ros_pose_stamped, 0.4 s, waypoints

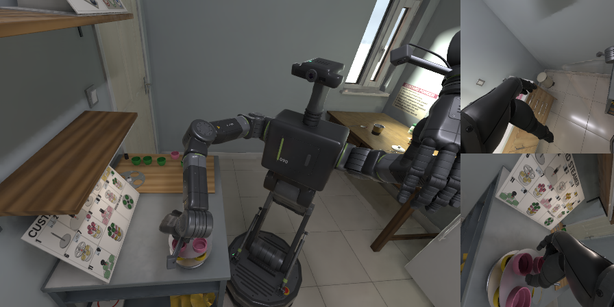R 531 -213 134, -32 -6 -94, 19 -98 0, 40, tips 15 9 125, 15 84 125, 6 44 74, -10 40 66, -21 39 59. L 422 247 579, 0 0 -100, -100 0 0, 96, tips 15 12 123, 21 -106 124, 4 -106 125, -13 -107 122, -28 -104 102. Base. Camera 823 132 783, -72 -42 -56, -55 83 9
right_pose: {position: {x: 0.5310, y: -0.2126, z: 0.1339}, orientation: {x: 0.982, y: 0.092, z: -0.167, w: 0.017}}
right_gripper: {position: 0.0397}
right_thumb: {thumb_x: 0.0146, thumb_y: 0.0090, thumb_z: 0.1246}
right_index: {index_x: 0.0146, index_y: 0.0839, index_z: 0.1254}
right_middle: {middle_x: 0.0064, middle_y: 0.0435, middle_z: 0.0738}
right_ring: {ring_x: -0.0099, ring_y: 0.0405, ring_z: 0.0656}
right_little: {little_x: -0.0211, little_y: 0.0390, little_z: 0.0592}
left_pose: {position: {x: 0.4217, y: 0.2470, z: 0.5785}, orientation: {x: -0.706, y: 0.708, z: 0.000, w: 0.001}}
left_gripper: {position: 0.0960}
left_thumb: {thumb_x: 0.0150, thumb_y: 0.0120, thumb_z: 0.1231}
left_index: {index_x: 0.0211, index_y: -0.1057, index_z: 0.1242}
left_middle: {middle_x: 0.0040, middle_y: -0.1062, middle_z: 0.1253}
left_ring: {ring_x: -0.0125, ring_y: -0.1069, ring_z: 0.1215}
left_little: {little_x: -0.0281, little_y: -0.1044, little_z: 0.1022}
base: {forward: 0.0000, left: 0.0000, turn_left: 0.000}

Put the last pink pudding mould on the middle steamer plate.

right_pose: {position: {x: 0.4892, y: -0.2996, z: 0.1413}, orientation: {x: 0.985, y: 0.082, z: -0.148, w: 0.014}}
right_gripper: {position: 0.0394}
right_thumb: {thumb_x: 0.0145, thumb_y: 0.0088, thumb_z: 0.1246}
right_index: {index_x: 0.0146, index_y: 0.0832, index_z: 0.1254}
right_middle: {middle_x: 0.0064, middle_y: 0.0439, middle_z: 0.0736}
right_ring: {ring_x: -0.0100, ring_y: 0.0406, ring_z: 0.0647}
right_little: {little_x: -0.0210, little_y: 0.0396, little_z: 0.0585}
left_pose: {position: {x: 0.4210, y: 0.2450, z: 0.5793}, orientation: {x: -0.706, y: 0.708, z: 0.000, w: 0.002}}
base: {forward: 0.0002, left: 0.0001, turn_left: 0.000}
